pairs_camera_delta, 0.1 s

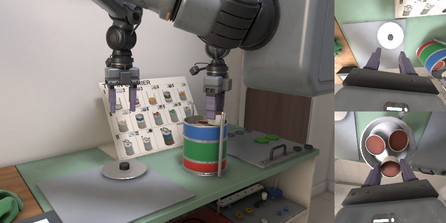R 154 6 952, -1 97 23, 52 -19 83, 54. L -136 -11 908, -1 97 23, 92 -7 38, 50. Base. Camera 414, 1 -97 -23

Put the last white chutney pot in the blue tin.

R: position x=+0 y=+17 z=+4 rotation rx=+0.0 ry=+0.0 rz=+0.1 grip=-5 | L: position x=+0 y=+0 z=+0 | base forward=+0 left=+0 turn_left=+0.0
